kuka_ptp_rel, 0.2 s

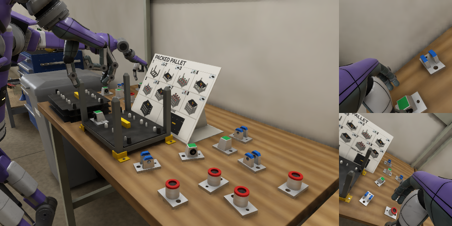R joints 151 92 -99 116 97 -81 9, 400 -371 305, 0 0 -100, 95 30 0, 45, tips 15 17 124, 23 77 125, 6 77 125, -10 40 66. L joints 86 68 -65 60 71 -50 17, 563 578 82, -1 0 -100, -92 -39 0, 49, tips 15 -15 124, 24 -79 125, 6 -79 125, -10 -40 66. Torso joints 467. Base. Camera 482 -972 451, 15 92 -36, 99 -16 0

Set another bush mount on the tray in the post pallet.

R: GRIP(45.5)
L: PTP_REL {A1 -0.73, A2 -0.31, A3 0.02, A4 -0.81, A5 0.37, A6 1.14, A7 -0.43}
L: GRIP(49.5)
